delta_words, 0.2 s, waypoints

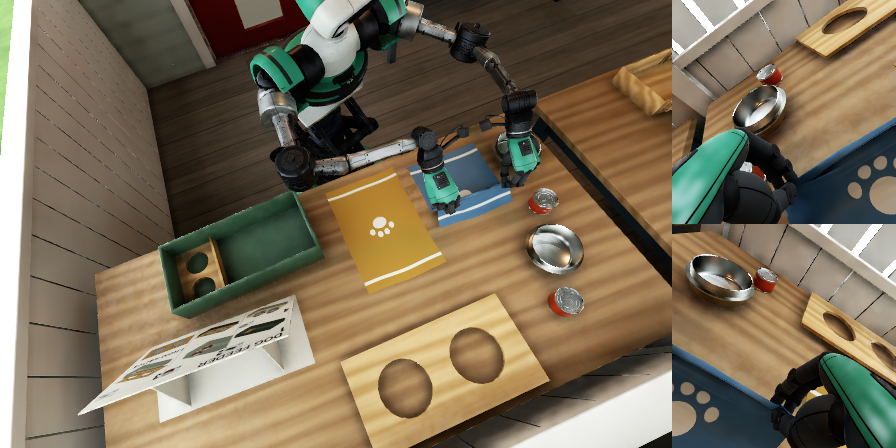R 233 861 458, 14 99 1, 37 -5 -93, 0, tips 17 45 122, 24 58 125, 7 56 125, -10 43 56, -22 42 51. L 410 863 527, -9 99 -7, -36 4 93, 0, tips 17 -47 121, 24 -58 125, 7 -55 123, -10 -43 56, -22 -42 51. Base. Camera 1733, -9 90 43, 100 10 0

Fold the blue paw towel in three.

R left 15 up 20 away 38 tipnear 3 tipright 1t499509497i498493498m499494498r500500500l500500500 L left 15 up 19 away 39 tipnear 3 tipright 1t501486493i498512496m499508496r500500500l501501500 B500500500
